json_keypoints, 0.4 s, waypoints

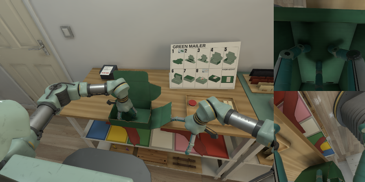R 434 -284 839, 8 27 -96, -55 82 18, 142, tips 0 -99 136, 85 49 136, -84 48 137. L 512 47 818, -1 0 -100, 85 53 -1, 49, tips 0 32 147, 29 -16 147, -27 -17 147. Base. Camera 38 -189 1506, 69 22 -69, 20 -97 -11
{"right": {"points": [423.8, -316.0, 953.9, 477.9, -349.7, 823.9, 389.1, -217.4, 853.6], "thumb": [0.0, -99.2, 135.5], "index": [85.2, 49.2, 136.0], "middle": [-83.7, 48.1, 137.3]}, "left": {"points": [513.5, 47.2, 938.0, 541.7, 65.5, 817.7, 483.2, 29.1, 818.2], "thumb": [0.0, 32.4, 146.8], "index": [29.5, -15.9, 147.2], "middle": [-26.7, -16.7, 146.8]}, "base": [0.0, 0.0, 0.000]}

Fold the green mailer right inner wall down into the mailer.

{"right": {"points": [460.1, -284.2, 998.5, 514.3, -310.2, 866.9, 408.3, -192.4, 899.4], "thumb": [0.0, -88.3, 142.0], "index": [74.3, 42.8, 143.0], "middle": [-73.7, 42.8, 142.9]}, "left": {"points": [512.0, 48.1, 926.4, 541.1, 66.6, 806.5, 482.9, 30.0, 806.4], "thumb": [0.0, 32.1, 146.1], "index": [27.5, -20.9, 148.2], "middle": [-27.7, -13.7, 146.8]}}
